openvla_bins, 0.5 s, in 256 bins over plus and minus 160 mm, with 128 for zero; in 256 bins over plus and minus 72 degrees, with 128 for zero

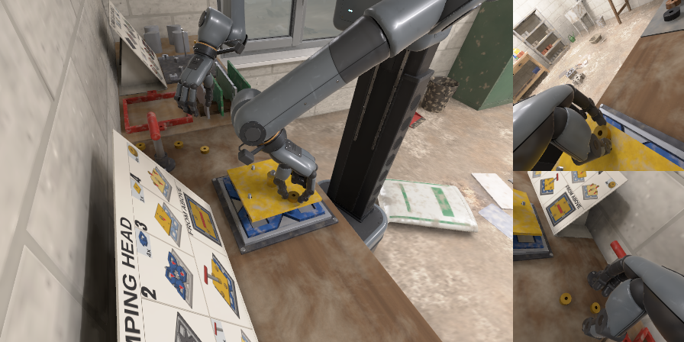R -163 -188 824, -2 75 67, -55 55 -63, 45, tips 17 16 124, 26 78 125, 6 78 125, -15 78 121. L 85 53 642, -2 75 66, -99 -10 7, 9, tips 18 -28 123, 25 -63 124, 6 -45 64, -13 -42 57. Camera 1324, 2 -75 -66

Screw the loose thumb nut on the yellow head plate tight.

128 128 128 128 128 128 122 128 128 128 128 128 128 128 128 128 128 128 128 129 128 128 129 132 131 0 128 128 128 128 128 128 128 128 128 128 128 128
